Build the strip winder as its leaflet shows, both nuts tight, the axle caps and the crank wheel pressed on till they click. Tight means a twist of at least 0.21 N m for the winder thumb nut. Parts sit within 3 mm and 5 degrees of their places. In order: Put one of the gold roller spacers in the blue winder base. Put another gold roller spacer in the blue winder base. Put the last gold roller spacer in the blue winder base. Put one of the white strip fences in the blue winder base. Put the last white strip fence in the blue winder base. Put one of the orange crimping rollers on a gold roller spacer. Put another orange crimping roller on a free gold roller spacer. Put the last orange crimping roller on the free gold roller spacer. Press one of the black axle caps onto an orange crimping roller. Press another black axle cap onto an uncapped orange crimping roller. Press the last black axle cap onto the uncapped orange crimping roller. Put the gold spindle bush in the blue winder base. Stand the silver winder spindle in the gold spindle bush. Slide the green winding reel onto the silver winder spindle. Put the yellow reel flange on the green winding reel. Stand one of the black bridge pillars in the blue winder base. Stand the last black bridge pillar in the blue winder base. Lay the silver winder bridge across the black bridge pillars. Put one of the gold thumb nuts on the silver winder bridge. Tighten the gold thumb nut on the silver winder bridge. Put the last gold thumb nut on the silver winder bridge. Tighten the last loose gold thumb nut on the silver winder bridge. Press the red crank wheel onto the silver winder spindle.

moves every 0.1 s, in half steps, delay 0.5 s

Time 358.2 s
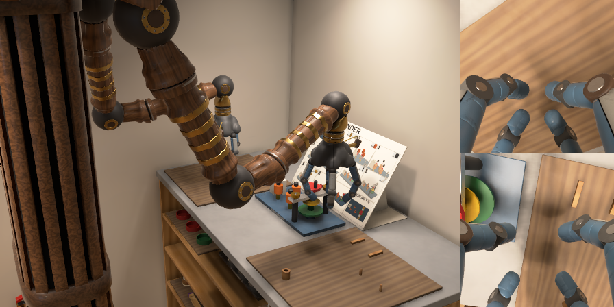C521 R571668592500600502485502401074t500453679i547500679m500546679r454500679e497627526 L490679697501600501425501434033t500526678i527500679m500474678r473500679e392623665

R468522434
R473524450
R484522469
R492518484499500502500
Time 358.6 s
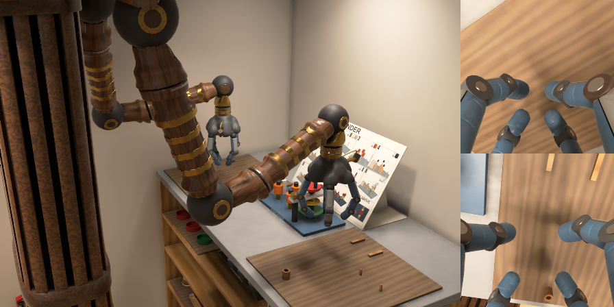C521 R565671572500600502485502401074t500453679i547500679m500546679r454500679e484633516 L490679697501600501425501434033t500526678i527500679m500474678r473500679e392623665

hold
R500502497
hold
hold
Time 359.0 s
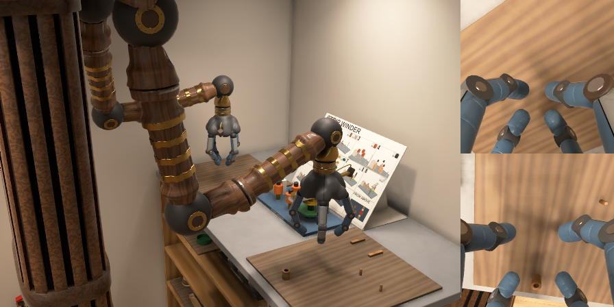C521 R558676559500600501485501401074t500453679i547500679m500546679r454500679e472636510 L490679697501600501425501434033t500526678i527500679m500474678r473500679e392623665

hold
hold
hold
hold
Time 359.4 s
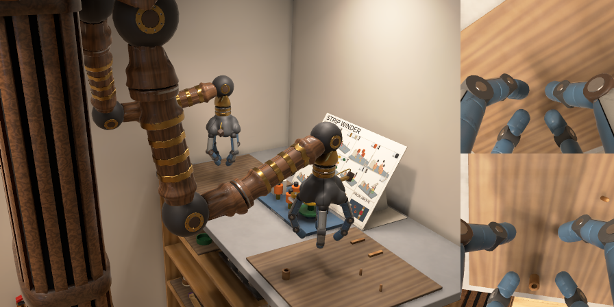C521 R558678558500600501485501401074t500453679i547500679m500546679r454500679e470636509 L490679697501600501425501434033t500526678i527500679m500474678r473500679e392623665

hold
hold
hold
hold
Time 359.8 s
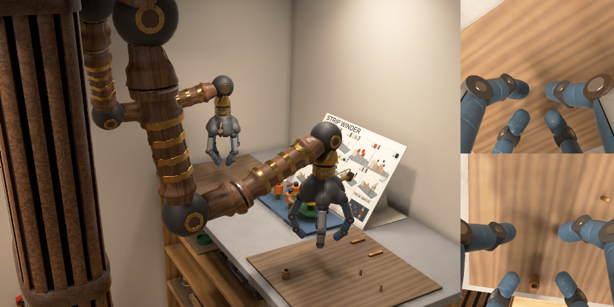C521 R558678558500600501485501401074t500453679i547500679m500546679r454500679e470636509 L490679697501600501425501434033t500526678i527500679m500474678r473500679e392623665

hold
hold
